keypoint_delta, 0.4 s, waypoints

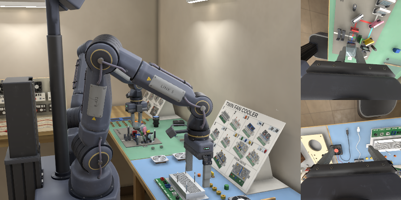R 143 444 949, 0 100 0, -30 0 95, 110. L -78 508 1728, 0 100 0, 90 0 44, 29. Base. Camera 605, 0 21 98, 100 0 0

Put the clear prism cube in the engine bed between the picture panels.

R500500500 L495537521477500486527500517 B500500500
